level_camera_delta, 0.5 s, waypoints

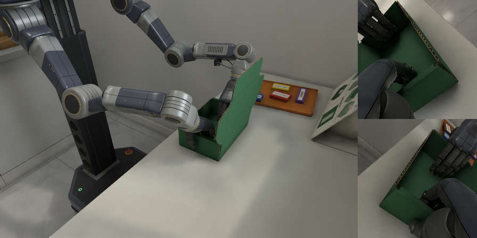R 30 534 621, 0 100 0, 55 0 84, 4, tips 14 39 122, 20 57 124, 4 58 123, -12 60 120, -27 57 108. L 167 546 800, 9 100 0, 59 -5 81, 96, tips 15 12 123, 21 -106 124, 4 -107 126, -13 -107 121, -28 -104 102. Base. Camera 565, -2 57 82, 100 4 0

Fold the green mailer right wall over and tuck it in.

R532502504500500499496t503524489i500484493m500493497r500498500l500499500 L530506504502499499500t500500500i500499500m497501501r500500501l500500500 B500500500
